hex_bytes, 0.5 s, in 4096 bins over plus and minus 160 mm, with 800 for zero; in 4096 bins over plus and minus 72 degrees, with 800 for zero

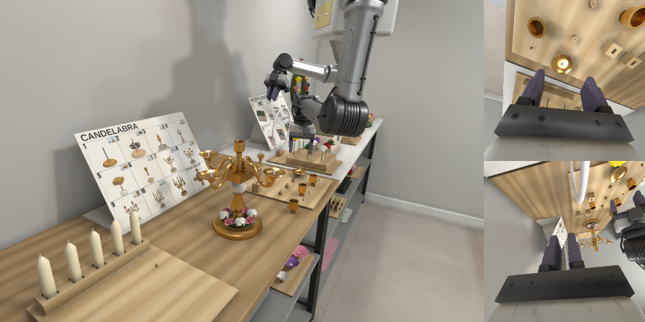R 138 172 1323, -29 82 -49, 85 0 -52, 15. L 238 341 1078, 0 100 0, -97 0 24, 63. Base. Camera 473, 1 34 94, 100 -2 0

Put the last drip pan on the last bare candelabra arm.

800800800800800800D817547F1ABE800800800553800800800
